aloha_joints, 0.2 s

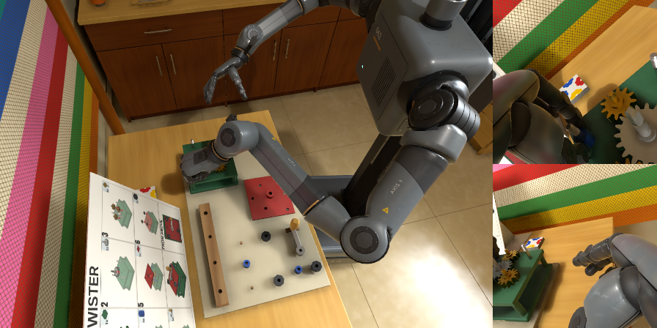R joints 20 71 -41 104 -65 23 -169, 526 -115 116, -9 80 -60, 100 9 -3, 96, tips 17 -13 122, 29 106 123, 6 107 125, -18 107 121. L joints 34 50 -45 112 26 -76 63, 611 168 91, 4 -2 -100, -100 -9 -4, 4, tips 17 -31 123, 25 -59 125, 6 -44 67, -13 -41 60. Torso joints 629. Base. Camera 508 615 827, -4 -55 -84, -100 4 2
[0.595, 0.866, -0.777, 1.953, 0.446, -1.321, 1.101, 0.04, 0.017, -0.031, 0.123, 0.025, -0.059, 0.125, 0.006, -0.044, 0.067, -0.013, -0.041, 0.060, 0.355, 1.233, -0.724, 1.817, -1.127, 0.406, -2.941, 1.00, 0.017, -0.013, 0.122, 0.029, 0.106, 0.123, 0.006, 0.107, 0.125, -0.018, 0.107, 0.121, 0.629, 0.000, 0.000, 0.000]

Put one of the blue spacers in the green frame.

[0.595, 0.867, -0.777, 1.954, 0.446, -1.321, 1.101, 0.09, 0.016, -0.028, 0.123, 0.025, -0.063, 0.126, 0.006, -0.044, 0.066, -0.013, -0.042, 0.060, 0.356, 1.233, -0.724, 1.816, -1.127, 0.406, -2.941, 1.00, 0.017, -0.013, 0.122, 0.029, 0.106, 0.124, 0.006, 0.107, 0.125, -0.018, 0.107, 0.121, 0.629, 0.000, 0.000, 0.000]
